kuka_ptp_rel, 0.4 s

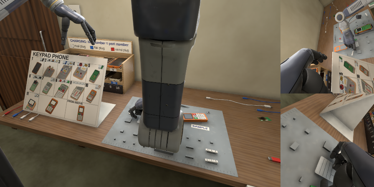R joints 1 13 -3 69 38 -83 -94, 414 -90 825, 0 0 -100, -1 100 0, 33, tips 15 14 107, 16 82 107, 6 44 74, -10 40 66, -21 39 60. L joints 62 61 -63 107 86 -90 -29, 429 196 1153, 0 0 -100, -42 91 0, 96, tips 15 12 123, 21 -106 124, 4 -106 125, -13 -107 122, -28 -104 102. Torso joints 730. Base. Camera -141 -245 1294, 83 25 -49, 29 -96 1

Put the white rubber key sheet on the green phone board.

R: PTP_REL {A1 0.09, A2 -0.06, A3 -0.02, A4 2.26, A5 -0.15, A6 -1.77, A7 1.29}
R: GRIP(30.6)
